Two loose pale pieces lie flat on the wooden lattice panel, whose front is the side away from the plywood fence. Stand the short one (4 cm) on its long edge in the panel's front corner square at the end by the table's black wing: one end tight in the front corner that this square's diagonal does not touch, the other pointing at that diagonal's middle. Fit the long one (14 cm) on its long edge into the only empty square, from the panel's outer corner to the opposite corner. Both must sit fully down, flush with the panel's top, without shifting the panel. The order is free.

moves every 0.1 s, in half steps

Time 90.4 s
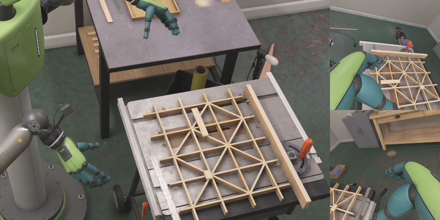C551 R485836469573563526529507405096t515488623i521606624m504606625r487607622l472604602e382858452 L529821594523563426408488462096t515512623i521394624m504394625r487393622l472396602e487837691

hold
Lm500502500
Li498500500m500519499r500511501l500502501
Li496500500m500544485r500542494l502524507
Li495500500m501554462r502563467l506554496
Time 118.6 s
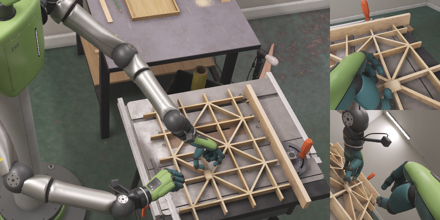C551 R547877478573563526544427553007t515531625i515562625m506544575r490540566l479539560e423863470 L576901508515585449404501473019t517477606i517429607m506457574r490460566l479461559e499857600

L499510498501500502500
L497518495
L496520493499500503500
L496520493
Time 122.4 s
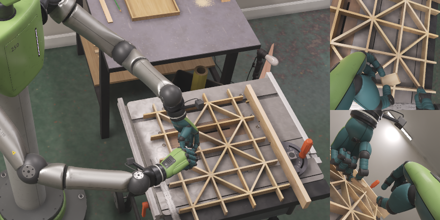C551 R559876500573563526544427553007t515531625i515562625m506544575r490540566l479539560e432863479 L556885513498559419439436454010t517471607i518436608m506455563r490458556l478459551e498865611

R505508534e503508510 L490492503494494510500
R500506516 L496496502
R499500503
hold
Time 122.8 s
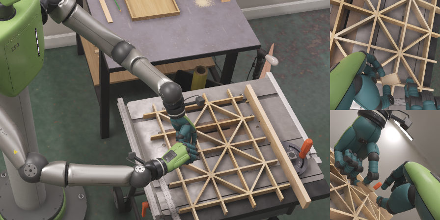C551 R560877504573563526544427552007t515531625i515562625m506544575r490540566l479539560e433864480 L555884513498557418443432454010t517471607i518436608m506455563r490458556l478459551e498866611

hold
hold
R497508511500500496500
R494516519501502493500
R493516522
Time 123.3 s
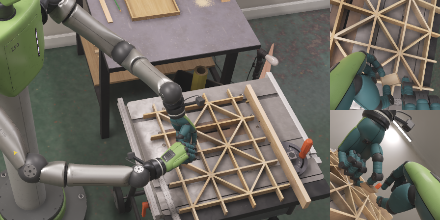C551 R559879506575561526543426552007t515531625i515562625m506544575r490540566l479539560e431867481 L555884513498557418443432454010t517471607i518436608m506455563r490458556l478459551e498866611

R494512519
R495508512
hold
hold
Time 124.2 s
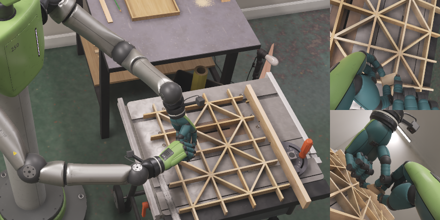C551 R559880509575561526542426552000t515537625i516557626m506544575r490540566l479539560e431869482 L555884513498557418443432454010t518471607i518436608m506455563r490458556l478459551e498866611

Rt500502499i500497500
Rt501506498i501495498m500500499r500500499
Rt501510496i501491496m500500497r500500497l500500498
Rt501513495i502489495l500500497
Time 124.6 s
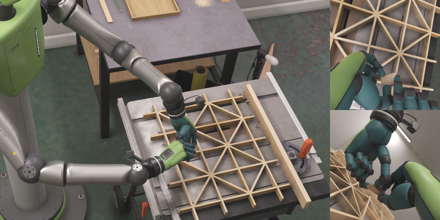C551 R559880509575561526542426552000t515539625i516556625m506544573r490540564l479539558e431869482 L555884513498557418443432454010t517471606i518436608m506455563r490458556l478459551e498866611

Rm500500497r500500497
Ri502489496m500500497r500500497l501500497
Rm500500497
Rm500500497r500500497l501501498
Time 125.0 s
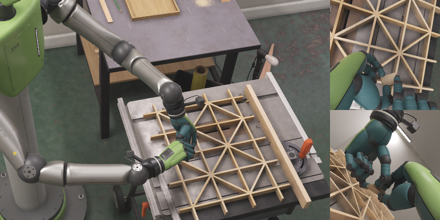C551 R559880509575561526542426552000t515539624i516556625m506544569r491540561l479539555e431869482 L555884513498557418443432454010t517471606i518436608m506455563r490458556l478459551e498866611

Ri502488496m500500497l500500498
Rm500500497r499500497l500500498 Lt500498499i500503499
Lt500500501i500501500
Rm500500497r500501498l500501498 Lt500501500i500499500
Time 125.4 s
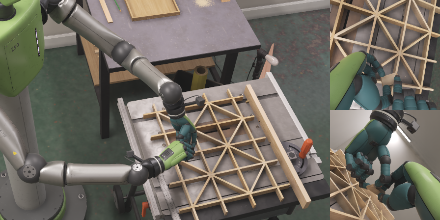C551 R559880509575561526542426552000t514539624i516556625m506544566r490540558l479540553e431869482 L555884513498557418443432454010t517471607i518436608m506455563r490458556l478459551e498866611

Lt500502500i500498500
Lt500503500i500497500
Rt503512497m500501498r499501499l500501499 Lt500503500i500497500
Lt499505500i499495500m500501504r500500503l500500502
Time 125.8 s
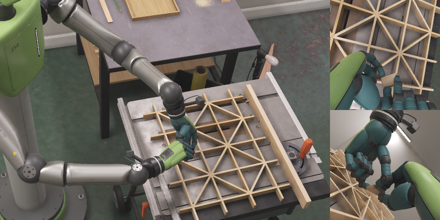C551 R559880509575561526542426552000t515539624i516556626m506545563r490541557l479541551e431869482 L555884513498557418443432454016t517474607i518433608m506455563r490458556l478459551e498866611

Lm500502507r500501504l500501503
Rt502512496r500502499l500501500 Lt500502500m500502507r500503504l501502506
Lm500500506r500501505
R501502497 L499498503m500500504r500500504l500500503
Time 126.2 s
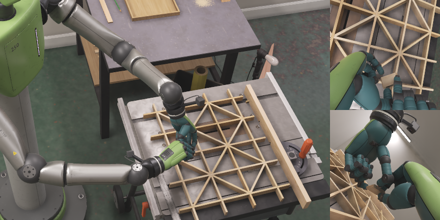C551 R559880509575561526542426552000t515539625i516556626m506545562r490543556l478542551e431869482 L555884513498557418443432454019t517477607i517429608m506457572r490460563l479460557e498866611

R501504493498500501500 L500496504i500500499m500500503r500499503l500500502
R502504490493498504500 L500494509m500500502r500500502
R502504487486498508500 L501492511r500500502
R503504489479496511500 L500492513l500501501
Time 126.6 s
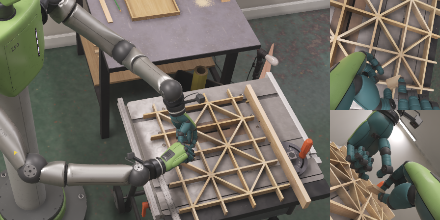C551 R559881507572566522545432558000t515539625i516556626m506545562r490543556l478542551e432866481 L555883516498557418443432454019t517477607i517429607m506457574r490460565l479461559e498866613

R504504486474496511500 L500490516
R507508483471496513500 L500490521
R509508479469494514500e526442484 L501492522
R511510478468494517500 L500494525
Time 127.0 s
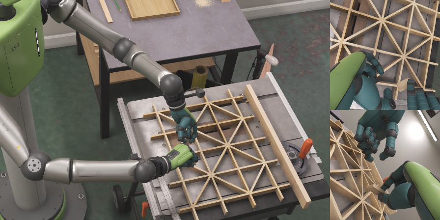C551 R561883502565576509548451573000t515539625i516556626m506545562r490543556l478542551e436856477 L555881520498557418443432454019t517477607i517429607m506457574r490460566l478461559e499866616

R510512476468496517500 L496496527
R509512479467496515500 L495498530
R510514481467496515500 L496500527
R508518482469496514500 L498500526
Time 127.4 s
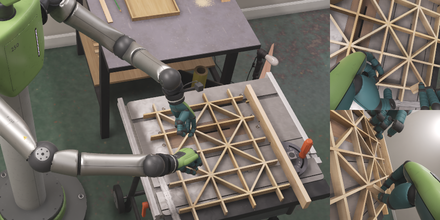C551 R562887497555583491550476583000t515539625i516556626m506545562r490543556l478542551e442846478 L554880526498557418443432454019t517477607i517429607m506457574r490460566l478461559e498868622

R509518486469494514500 L497502524e501504527
R507518487474496514500 L496502522e501502527
R505516493477498512500 L497500520
R503518494484498508500 L498500517
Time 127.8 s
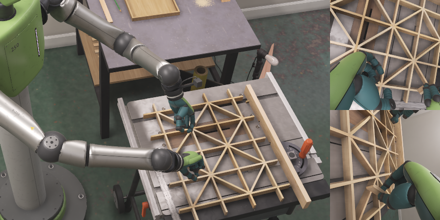C551 R563891494547585476549497587000t515539625i516556626m506545562r490543556l478542551e448840484 L553881531498557418443432454019t517477607i517429607m506457574r490460566l478461559e498869627

R503522496491498505500 L498498517
R502520499 L498498513
R500510500t503511496
hold
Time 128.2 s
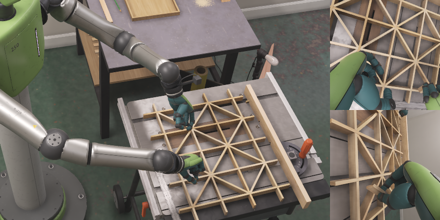C551 R564894494546585475548500588000t515539625i516556626m506545562r490543556l478542551e450841487 L553880533498557418443432454019t517477607i517429607m506457574r490460566l478461559e498869629

hold
R500510500511504499500
R501520502519508497500
R499524503512506498500
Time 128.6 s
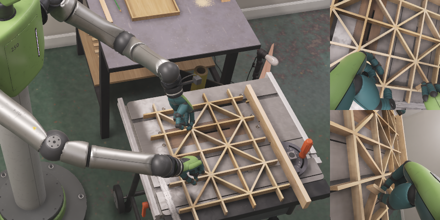C551 R564897494547586480551492586000t515539624i516556626m506545562r490543556l478542551e449843487 L553880533498557418443432454019t517477607i517429607m506457574r490460566l478461559e498869629

R499522503
R500526500
R502526499
R500522500
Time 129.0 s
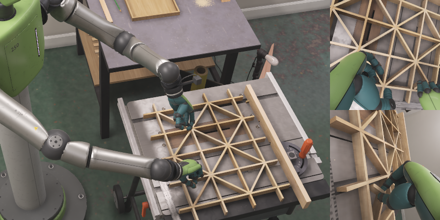C551 R564903494547586480551492585000t515539624i516556626m506545562r490543556l478542551e450846490 L553880533498557418443432454019t517477607i517429607m506457574r490460566l478461559e498869629

R500518500
R503512496
R505510497
R504508500
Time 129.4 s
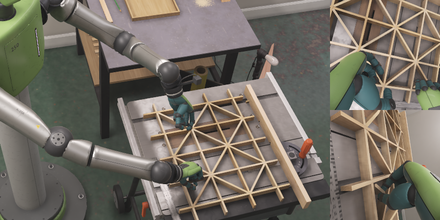C551 R564905494547586480551492586000t515539624i516556626m506545562r490543556l478542551e451846493 L553880533498557418443432454019t517477607i517429607m506457574r490460566l478461559e498869629

R502508499
R498506501
R495504503
hold
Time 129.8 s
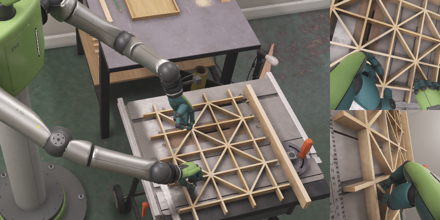C551 R564906494547586480551492586000t515539624i516556626m506545562r490543556l478542551e451847493 L553880533498557418443432454019t517477607i517429607m506457574r490460566l478461559e498869629

hold
R500500500
hold
hold
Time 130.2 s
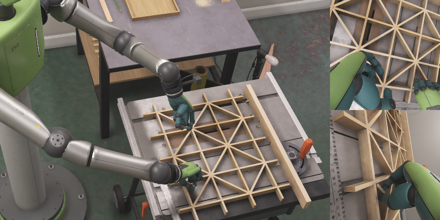C551 R564906494547586480551492585000t515539624i516556626m506545562r490543556l478542551e451847493 L553880533498557418443432454019t517477607i517429607m506457574r490460566l478461559e498869629

R498500501500498500500
R496500502502496499500
R496500500
R496500502500498500500
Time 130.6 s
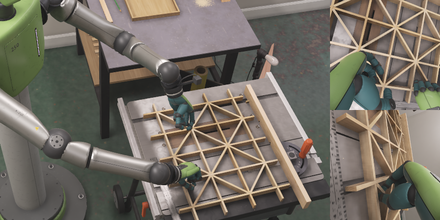C551 R563906494547586482550491586000t515539624i516556626m506545562r490543556l478542551e450848492 L553880533498557418443432454019t517477607i517429607m506457574r490460566l478461559e498869629

hold
R500502500
R500502500
hold
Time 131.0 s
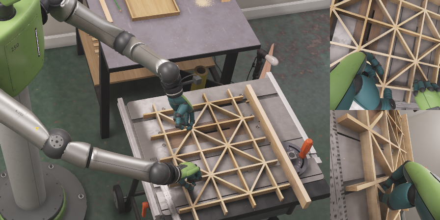C551 R563906495547586482549491587000t515539624i516556626m506545562r490543556l478542551e450848492 L553880533498557418443432454019t517477607i517429607m506457574r490460566l478461559e498869629

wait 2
Rt501506498i501494498
Rt501500500i500499500
Rt500499500i500501500
Rt500499500i500502500
Rt500498500i500502500
Rt500497500i499503500
Rt500495500i499504500m500499504r500498504l501498502
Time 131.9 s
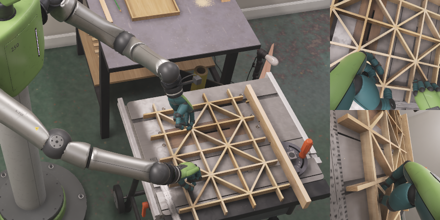C551 R563907495547586482549491587001t515536625i516559626m506545562r490543556l478542551e450848492 L553880533498557418443432454019t517477607i517429607m506457574r490460566l478461559e498869629

Ri499502500r500499503l500499503
Rm500499508r500498506l501498505
Rm500500505r500500504l500499504
R500498500t500498500m500500503r500500504
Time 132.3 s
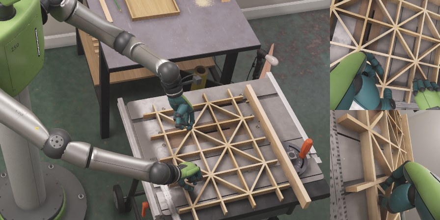C551 R563906495547586482549491587004t515533624i515561626m507544570r490541562l479540556e450848492 L553880533498557418443432454019t517477607i517429607m506457574r490460566l478461559e498869629

R502496499m500500502r500500502l500500502
R504492498m500500502r500500502
R504488500m500500502l500500502
R503484501t500501500m500500502r500499501
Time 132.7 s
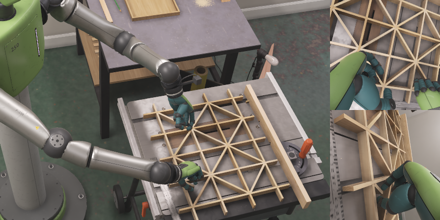C551 R564905494547586482549491587006t515531624i515561626m507544572r490541564l478540558e451847492 L553880533498557418443432454019t517477607i517429607m506457574r490460566l478461559e498869629

R502480499r500499501l501500501
R499476498r500499501
R496474500m500500501e491486475
R496480500
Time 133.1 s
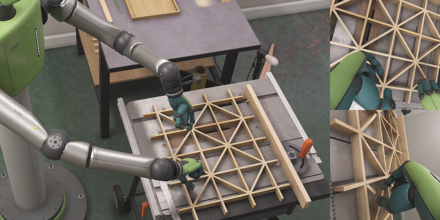C551 R563900494547586482549492587005t515532624i515561626m507544574r490540566l479540559e449845488 L553880533498557418443432454019t517477607i517429607m506457574r490460566l478461559e498869629

hold
R500498500
R500500500
hold
R497488499t500495500i499505500 L496496505501498497500
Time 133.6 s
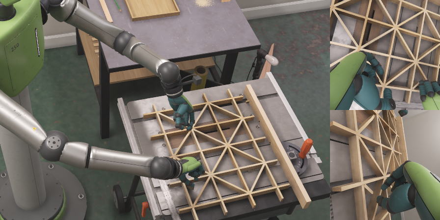C551 R563898494547586482549491587005t515532624i515561626m507544574r490540566l479540559e449844487 L553880533498557418443432454019t517477607i517429607m506457574r490460566l478461559e498869629

R493468499502498495500t500490500i499510500 L485486515502494495500
R484450500504496486500t500485500i500515500 L476478522504488491500
R470442500506494481500t500489500 L469474523509482486500
R457438500506492477500 L467474522512478484500
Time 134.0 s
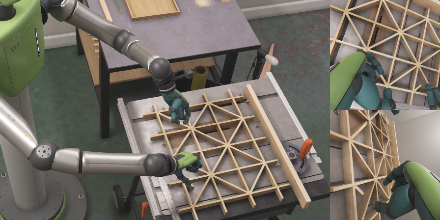C551 R560889495555582485546485588026t515519625i515575626m507544574r490540566l479540559e441844476 L549876538509560420442438447019t517477607i517429607m506457574r490460566l478461559e497870632

R450434500506490474500e427508428 L469474526512476484500
R450440500507490476500e432506441 L472476524512476484500
R455448501507492478500 L475478520510478485500
R464454501506494481500 L477480517510482488500
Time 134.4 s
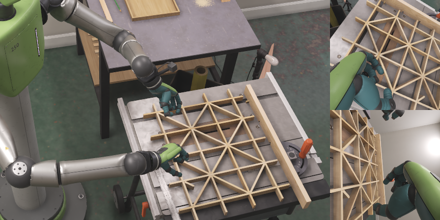C551 R550875495570571492536474589029t515517625i515577626m507544574r490540566l479540559e427846463 L543871543530563429447449432019t517477607i517429607m506457574r490460566l478461559e497870632

R470460500505494484500 L481484515506486490500
R481474499503494489500 L489490508503490494500
R493490499 L495496503
hold
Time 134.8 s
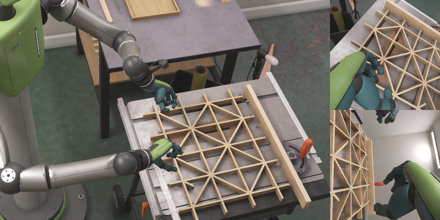C551 R545869495576565496531469590029t515517625i515577626m507544574r490540566l479540559e421848460 L541868546539564434450454427019t517477607i517429607m506457574r490460566l478461559e497870631

hold
hold
hold
hold
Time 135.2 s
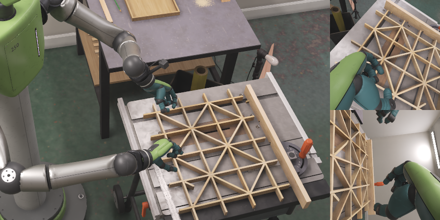C551 R545869495576565496531469590029t515517625i515577626m507544574r490540566l479540559e421848460 L541868546539564434450454427019t517477607i517429607m506457574r490460566l478461559e497870631

hold
hold
hold
